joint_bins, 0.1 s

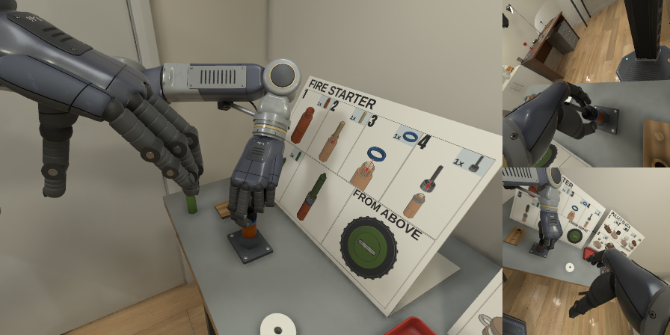R joints -62 63 34 115 -58 -115 -17, 425 -53 283, 0 0 -100, 100 0 0, 96, tips 15 -12 123, 21 106 124, 4 106 125, -13 107 122, -28 104 102. L joints 10 73 -58 29 89 -103 -108, 570 107 89, 0 0 -100, 58 82 0, 37, tips 15 -21 125, 23 -73 126, 7 -73 125, -10 -41 66, -22 -39 59. Torso joints 561. Camera 498 -287 421, 16 84 -51, 98 -20 -1

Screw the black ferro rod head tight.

128 128 128 128 128 128 128 255 128 128 128 128 128 128 128 128 128 128 128 128 128 128 128 137 122 129 145 127 138 152 99 128 128 128 128 128 128 128 128 128 128 128 128 128 128 128 128
